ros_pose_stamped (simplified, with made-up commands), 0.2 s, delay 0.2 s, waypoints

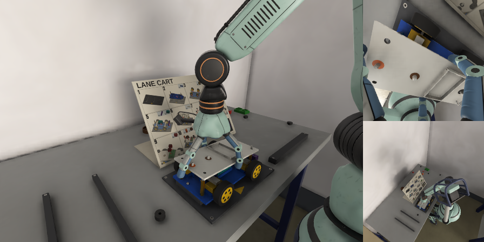R 255 151 75, 0 -7 -100, 1 -100 7, 142, tips 0 -110 128, 54 33 146, -64 34 144. Base. Camera -20 488 360, 71 -60 -37, -64 -77 0
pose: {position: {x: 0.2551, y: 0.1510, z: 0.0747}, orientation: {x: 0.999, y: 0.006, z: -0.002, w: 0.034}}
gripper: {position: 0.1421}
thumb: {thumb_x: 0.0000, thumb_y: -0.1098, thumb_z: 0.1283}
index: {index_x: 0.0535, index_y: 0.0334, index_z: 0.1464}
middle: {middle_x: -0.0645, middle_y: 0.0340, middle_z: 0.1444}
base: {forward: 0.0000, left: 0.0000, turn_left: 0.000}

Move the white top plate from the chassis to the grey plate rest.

pose: {position: {x: 0.2545, y: 0.1504, z: 0.0715}, orientation: {x: 0.999, y: 0.004, z: -0.002, w: 0.036}}
gripper: {position: 0.1320}
thumb: {thumb_x: 0.0000, thumb_y: -0.1096, thumb_z: 0.1285}
index: {index_x: 0.0547, index_y: 0.0333, index_z: 0.1464}
middle: {middle_x: -0.0591, middle_y: 0.0328, middle_z: 0.1454}
base: {forward: 0.0002, left: -0.0001, turn_left: 0.000}
